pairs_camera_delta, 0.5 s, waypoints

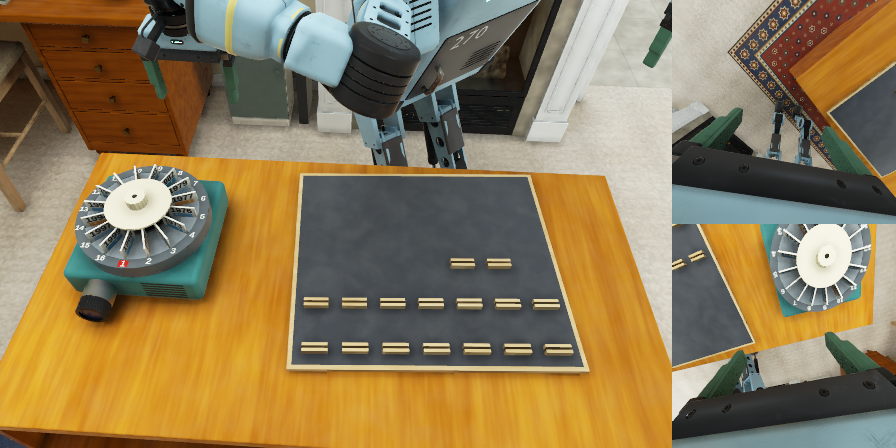R -226 -214 822, -1 61 79, -100 -8 5, 109. L 605 -317 909, 0 61 80, -83 44 -34, 110. Base. Camera 818, 0 -60 -80

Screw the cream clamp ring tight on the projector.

R: position x=+3 y=-3 z=+1 rotation rx=+0.3 ry=+0.5 rz=-0.1 | L: position x=+0 y=+1 z=+1 rotation rx=+0.1 ry=+0.0 rz=+0.0 | base forward=+0 left=+0 turn_left=+0.0
